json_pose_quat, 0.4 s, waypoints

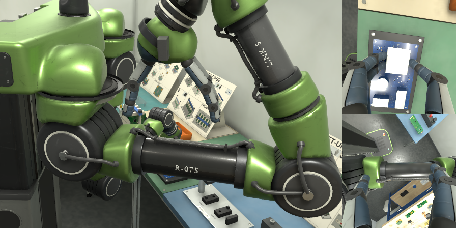R 234 -246 1433, 11 8 -99, 98 -19 10, 126, tips 0 -74 146, 12 74 147, -12 74 147. L 283 541 887, -13 26 -96, 89 45 0, 45, tips 0 29 145, 12 -33 147, -12 -34 146. Base. Camera 194 -786 1661, 7 91 -40, 100 -5 6
{"right": {"position": [0.234, -0.246, 1.433], "rotation": [0.006, 0.768, 0.636, 0.068], "gripper": 0.126, "thumb": [0.000, -0.074, 0.146], "index": [0.012, 0.074, 0.147], "middle": [-0.012, 0.074, 0.147]}, "left": {"position": [0.283, 0.541, 0.887], "rotation": [0.126, -0.518, -0.843, -0.077], "gripper": 0.045, "thumb": [0.000, 0.029, 0.145], "index": [0.012, -0.033, 0.147], "middle": [-0.012, -0.034, 0.146]}, "base": [0.000, 0.000, 0.000]}

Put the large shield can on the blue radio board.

{"right": {"position": [0.234, -0.247, 1.433]}, "left": {"position": [0.285, 0.538, 0.940], "rotation": [0.100, -0.537, -0.830, -0.110], "gripper": 0.055, "thumb": [0.000, 0.036, 0.146], "index": [0.012, -0.038, 0.147], "middle": [-0.012, -0.040, 0.147]}}
